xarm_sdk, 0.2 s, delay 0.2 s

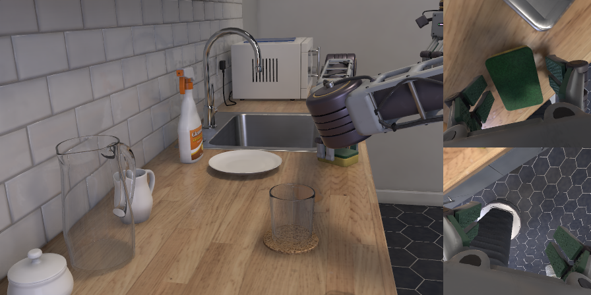R 469 -106 240, 0 0 -100, 0 -100 0, 112. L 646 80 27, 0 0 -100, 16 -99 0, 96. Camera -194 934 399, 83 -48 -29, -51 -86 -4
right.set_servo_cartesian([469.4, -106.3, 240.1, 180.0, 0.1, 0.0])
right.set_gripper_position(849)
left.set_servo_cartesian([645.8, 80.4, 26.9, -179.9, 0.0, 9.0])
left.set_gripper_position(729)

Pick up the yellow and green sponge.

right.set_servo_cartesian([469.4, -106.6, 240.0, 179.9, 0.1, 0.0])
left.set_servo_cartesian([645.6, 79.8, 27.6, -179.9, 0.1, 9.0])
left.set_gripper_position(375)
